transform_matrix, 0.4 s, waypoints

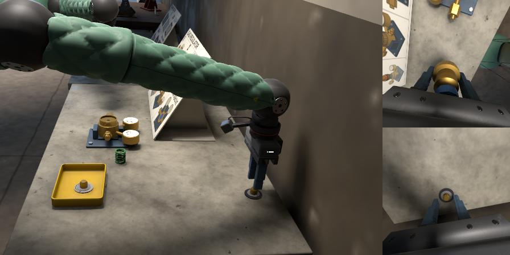R 845 -770 45, 0 0 -100, 34 94 0, 36. L 662 -151 140, 0 0 -100, -96 28 0, 59. Camera 305 -1374 534, 46 79 -42, 88 -47 8
right matrix: -0.942 0.336 0.000 0.845 0.336 0.942 0.001 -0.770 0.000 0.001 -1.000 0.045; gripper: 0.036
left matrix: -0.281 -0.960 0.002 0.662 -0.960 0.281 0.001 -0.151 -0.001 -0.002 -1.000 0.140; gripper: 0.059

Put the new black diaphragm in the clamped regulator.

right matrix: -0.942 0.337 -0.001 0.847 0.337 0.942 0.000 -0.771 0.001 0.000 -1.000 0.021; gripper: 0.034
left gripper: 0.045
